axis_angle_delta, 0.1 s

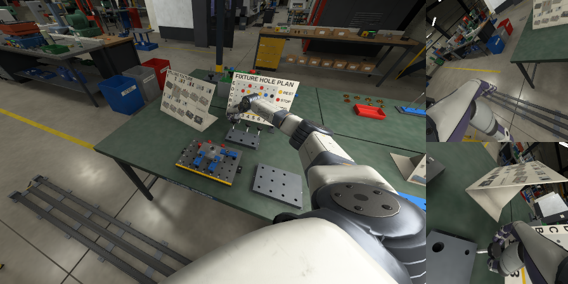R 696 -493 934, 9 -25 -97, 94 34 0, 37, tips 15 21 124, 24 73 126, 7 72 125, -10 40 66, -22 39 59. L 412 464 1216, 0 0 -100, -100 0 0, 96, tips 15 12 123, 21 -106 124, 4 -106 125, -13 -107 122, -28 -104 102. Base. Head -28 47. Camera 121 -37 1496, 61 -32 -73, -47 -88 0

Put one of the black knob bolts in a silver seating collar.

right position: 0.0 0.0 0.0; gripper: 2.7; thumb: 0.0 0.7 -0.1; index: 0.0 -0.3 0.0; middle: 0.0 -0.5 0.0; ring: 0.0 0.0 0.0; little: 0.1 0.0 -0.1
left position: 0.0 0.0 0.0
base: 0.0 0.0 0.0
